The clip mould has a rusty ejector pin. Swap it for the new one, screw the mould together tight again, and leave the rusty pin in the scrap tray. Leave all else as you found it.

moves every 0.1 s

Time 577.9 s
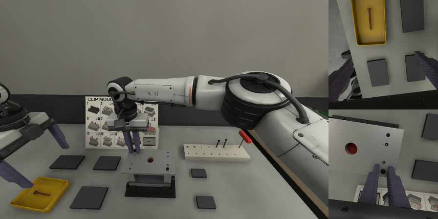C531 R475596326501600501400501504017e544524297 L405592310501600500503500600128e370539245

R500500500500447500500
R500500500500447500500
R500500500500447500500
R500500500500447500500
R500500500500447500500
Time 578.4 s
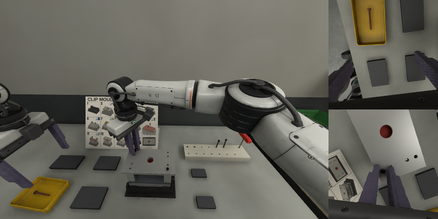C531 R476596326500600501453501412017e545527298 L405592310501600500503500600128e370539245

R500500500500446500500
R501500500500446500500
R500499500500447500500
R500499500500447500500
R500500500500447500500
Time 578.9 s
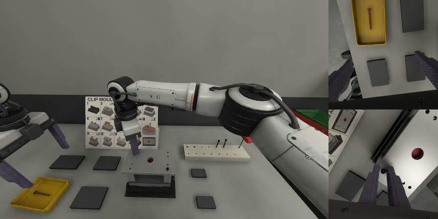C531 R476596326499600501542501409017e546529298 L405592310501600500503500600128e370539245

R500500500500447500500
R500500500500446499500
R500500500500446499500
R500501499500447500500
R500501500500447500500
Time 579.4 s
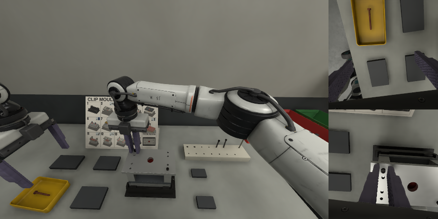C531 R477596327499600499600501499017e546532299 L405592310501600500503500600128e371539245

R500500500500447500500
R500500500500447500500
R500500500500450499500
R500500500500469499500
R500500500500490500500
